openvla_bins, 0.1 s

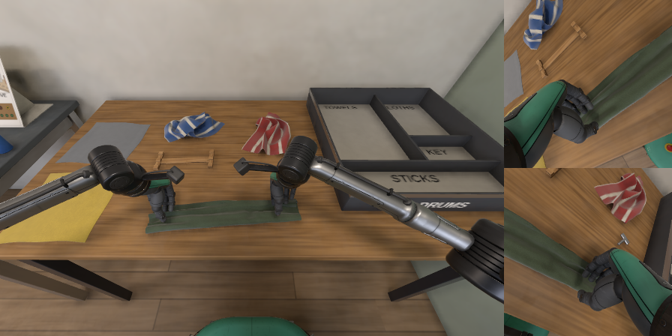R 68 102 545, 0 87 49, 0 -49 87, 23, tips 15 28 124, 21 66 125, 4 66 125, -13 67 122, -27 68 109. L -229 118 537, 0 87 49, 0 49 -87, 23, tips 15 -28 124, 21 -66 125, 4 -66 125, -12 -67 122, -27 -69 110. Base. Head 0 43. Camera 536, 0 -67 -74

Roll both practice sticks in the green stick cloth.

134 126 133 141 128 128 64 128 128 128 128 128 128 128 128 128 128 128 128 128 128 128 122 128 131 140 127 128 62 128 128 128 128 128 128 128 128 128 128 128 128 128 128 128 128 128 128 128 128
